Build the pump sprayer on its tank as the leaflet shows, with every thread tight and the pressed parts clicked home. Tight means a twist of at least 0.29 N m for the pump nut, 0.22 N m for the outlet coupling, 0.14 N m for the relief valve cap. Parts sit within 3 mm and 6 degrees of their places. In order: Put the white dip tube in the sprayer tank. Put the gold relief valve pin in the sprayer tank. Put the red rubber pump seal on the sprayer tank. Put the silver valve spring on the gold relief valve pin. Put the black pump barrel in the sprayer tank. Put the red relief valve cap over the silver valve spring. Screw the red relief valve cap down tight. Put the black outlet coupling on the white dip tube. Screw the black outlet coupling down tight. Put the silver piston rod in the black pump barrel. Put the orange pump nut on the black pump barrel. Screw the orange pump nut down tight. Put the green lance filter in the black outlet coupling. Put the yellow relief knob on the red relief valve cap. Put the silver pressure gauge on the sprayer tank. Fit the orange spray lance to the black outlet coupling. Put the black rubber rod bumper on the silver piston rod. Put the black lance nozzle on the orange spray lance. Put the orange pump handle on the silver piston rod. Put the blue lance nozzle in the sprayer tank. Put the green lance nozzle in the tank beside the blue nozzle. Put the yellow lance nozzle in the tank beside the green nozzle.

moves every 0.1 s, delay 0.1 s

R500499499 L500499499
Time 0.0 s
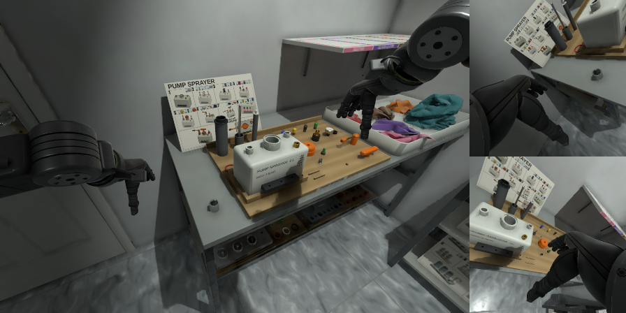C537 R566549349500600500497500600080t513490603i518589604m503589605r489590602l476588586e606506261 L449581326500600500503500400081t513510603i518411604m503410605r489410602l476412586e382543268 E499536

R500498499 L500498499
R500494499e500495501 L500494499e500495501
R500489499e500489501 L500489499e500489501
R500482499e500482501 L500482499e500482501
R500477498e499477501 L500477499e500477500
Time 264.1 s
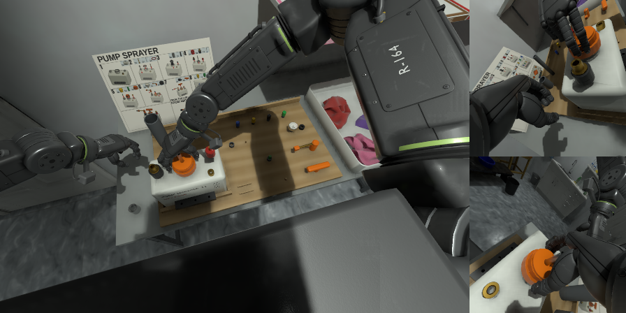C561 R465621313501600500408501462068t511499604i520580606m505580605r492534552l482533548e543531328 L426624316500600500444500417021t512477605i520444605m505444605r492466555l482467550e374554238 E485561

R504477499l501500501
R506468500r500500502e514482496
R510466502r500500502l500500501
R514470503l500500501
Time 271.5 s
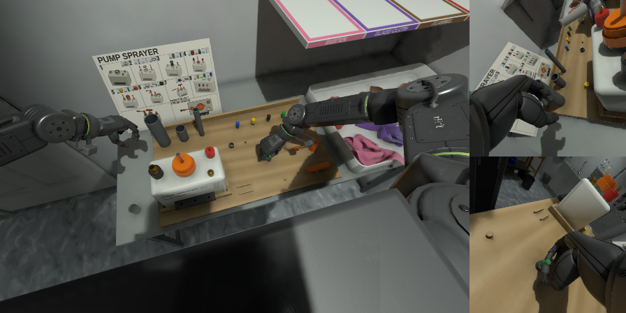C561 R534664339500600501410501457001t514527591i515546593m505537562r492534555l482533550e593569315 L420625332500600500444500417021t512477605i520444605m505444605r492466555l482467550e377555251 E485561

Rt501502498i501496497m500500498r500500498l500500498
Rm500500497
R500495499t501505498i501495498r500500497
R500489499m500500497l501500498
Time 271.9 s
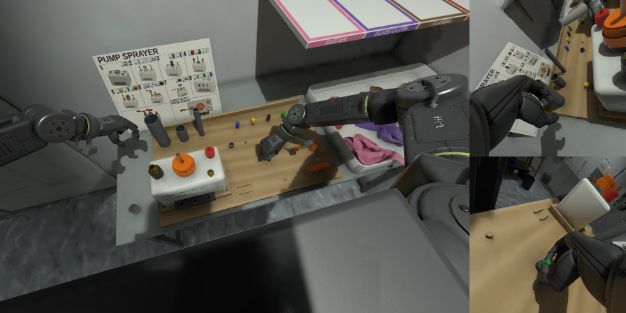C561 R534663339500600501410501457001t515527590i516545592m505537559r492534553l482533548e593569315 L420625332500600500444500417021t512477605i520444605m505444605r492466555l482467550e377555250 E485561

R500484499r500500498
R500483499t500504499m500500497r500500498l501500498
R500488499
hold
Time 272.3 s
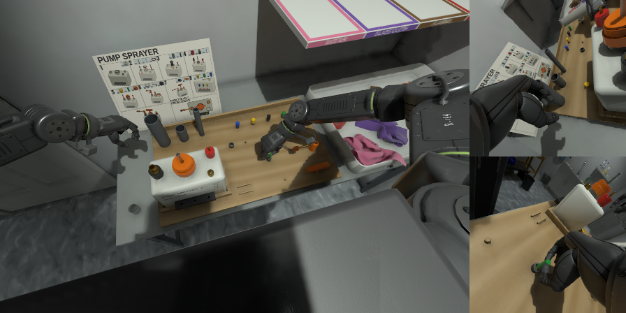C561 R534658339500600501410501457001t515527591i516545592m505537556r492534551l483533546e595566315 L420625332500600500444500417021t512477605i520444605m505444605r492466555l482467550e377555251 E485561

hold
hold
R495488500e498493503
R488476502e498484505
R476465504
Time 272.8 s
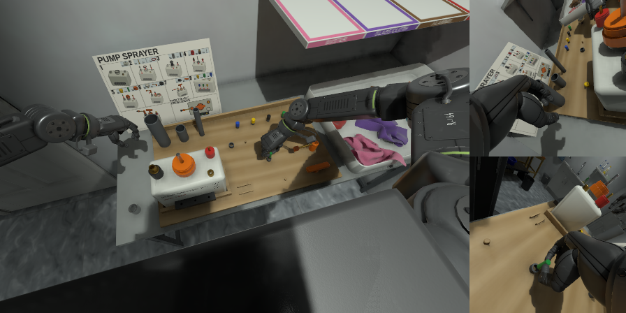C561 R533656339500600501410501457001t514527591i516545592m505537556r492534551l483533546e595563315 L420625332500600500444500417021t512477605i520444605m505444605r492466555l482467550e377555250 E485561

R464461505
R454460504499500501500
R448461502e473482518
R444463500e468483519
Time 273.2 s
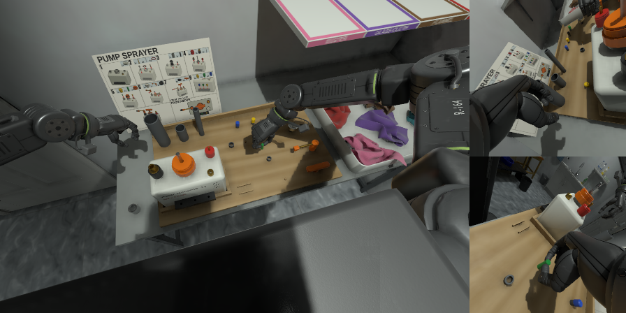C561 R518641341500600500410500457001t514527591i516545592m505537556r492534551l483533546e589556320 L420624332500600500444500417021t512477605i520444605m505444605r492466555l482467550e377554250 E485561

R442465497e464481519
R441467493500500501500e462483517 Le501498503
R441468490e461483515
R442469486e459482513
